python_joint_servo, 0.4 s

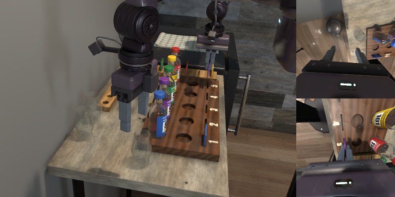R joints 110 52 -117 138 -74 0 83, 315 -184 974, 0 -1 -100, 100 0 0, 4. L joints 126 60 -127 100 -83 16 110, 473 353 1056, 0 0 -100, -27 -96 0, 66. Torso joints 778. Base. Camera 351 894 1414, 15 -86 -49, -98 -19 4
right.servo_j([1.927, 0.911, -2.047, 2.414, -1.291, 0.002, 1.456])
right.gripper.move(0.004)
left.servo_j([2.207, 1.047, -2.209, 1.750, -1.443, 0.283, 1.923])
left.gripper.move(0.066)
torso.move(0.778)
base.move(0.000, 0.000, 0.000)

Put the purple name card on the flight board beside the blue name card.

right.servo_j([1.835, 0.567, -1.957, 2.333, -1.245, -0.002, 1.727])
right.gripper.move(0.000)
left.servo_j([2.203, 1.049, -2.211, 1.752, -1.437, 0.279, 1.925])
torso.move(0.781)
